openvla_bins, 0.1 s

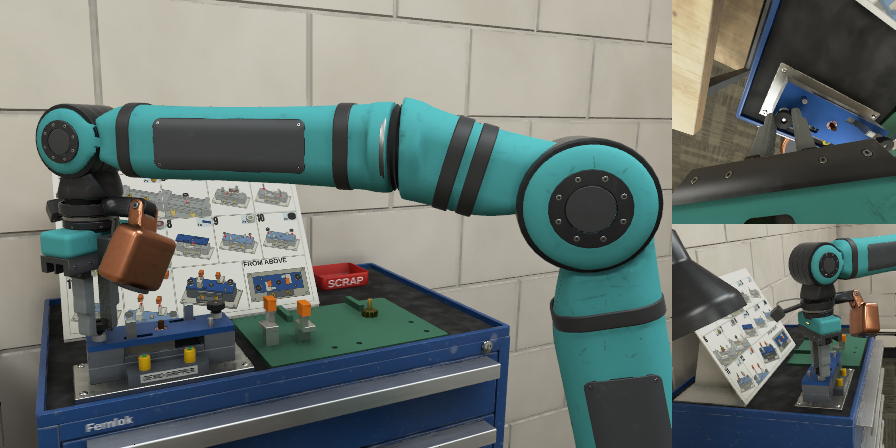R -297 121 713, -1 98 17, 43 -15 89, 23. Camera 323, 1 -98 -18

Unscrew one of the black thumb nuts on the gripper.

128 128 128 128 127 128 85
